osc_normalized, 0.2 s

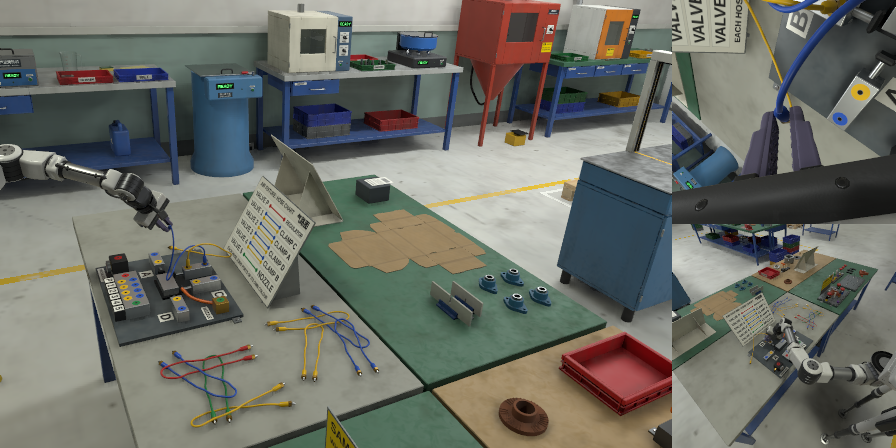R 881 206 177, 45 40 -80, -60 -53 -60, 13. Base. Camera 759 -1545 1003, 34 84 -43, 93 -35 5

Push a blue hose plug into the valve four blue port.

[-0.053, -0.108, -0.003, -0.122, -0.114, 0.129, 0.99, 0.000, 0.000, 0.000]
